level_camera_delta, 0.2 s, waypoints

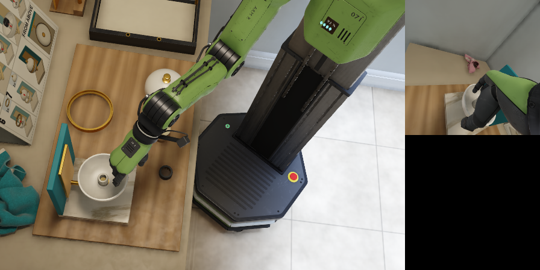R -10 1169 411, -1 100 0, -71 -1 -70, 43, tips 15 7 124, 15 88 126, 6 44 75, -10 40 66. Base. Camera 1357, 14 90 41, 99 -15 0

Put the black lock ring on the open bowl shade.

R543523516501492499481t501517499i501482499m500500497r500500498 B500500500
